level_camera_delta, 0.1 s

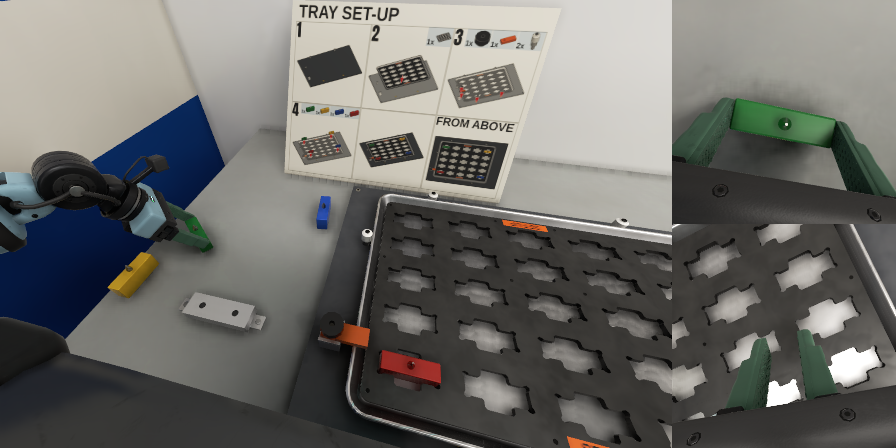R 547 292 127, 22 87 44, 90 -1 -43, 24. L -307 405 359, 38 87 31, 63 1 -78, 83. Base. Camera 431, 0 73 68, 100 0 0

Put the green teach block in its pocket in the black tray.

R500500500 L509465501500498500493 B500500500
